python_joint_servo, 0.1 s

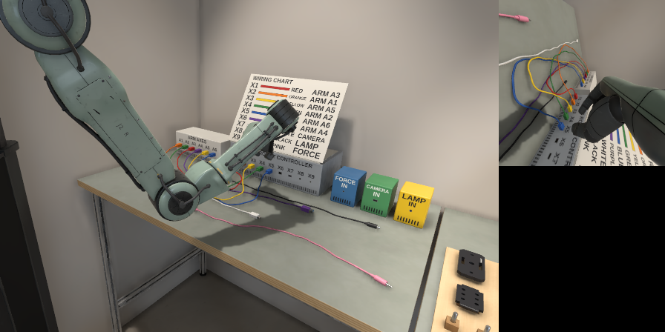R joints -19 22 102 55 -98 -109, 548 361 157, 46 53 -72, -72 69 5, 12, tips 20 34 149, 21 78 150, 8 53 90, -14 48 79. Torso joints 662. Base. Camera 280 -604 493, 21 91 -36, 98 -21 4
arm.servo_j([-0.339, 0.390, 1.785, 0.962, -1.704, -1.907])
arm.gripper.move(0.012)
arm.move_thumb(0.020, 0.034, 0.149)
arm.move_index(0.021, 0.078, 0.150)
arm.move_middle(0.008, 0.053, 0.090)
arm.move_ring(-0.014, 0.048, 0.079)
torso.move(0.662)
base.move(0.000, 0.000, 0.000)

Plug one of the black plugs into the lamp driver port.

arm.servo_j([-0.335, 0.390, 1.787, 0.964, -1.707, -1.910])
arm.move_index(0.020, 0.078, 0.150)
arm.move_middle(0.008, 0.053, 0.089)
arm.move_ring(-0.014, 0.049, 0.079)
base.move(0.027, -0.001, -0.077)
